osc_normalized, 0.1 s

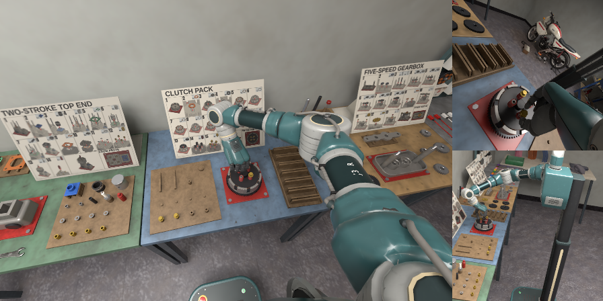R 505 -143 902, 0 -1 -100, -94 -34 0, 10, tips 15 29 125, 15 64 126, 7 43 74, -10 40 66, -22 39 60. Base. Head -11 53. Camera 128 -17 1528, 59 -11 -80, -19 -98 0

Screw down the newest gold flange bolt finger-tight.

[0.000, 0.000, 0.000, -0.002, -0.001, -0.015, 0.97, 0.006, 0.006, 0.000, 0.006, -0.006, 0.000, 0.000, 0.000, 0.000, 0.000, 0.000, 0.000, 0.000, 0.000, 0.000, 0.000, 0.000, 0.000, 0.000, 0.000]
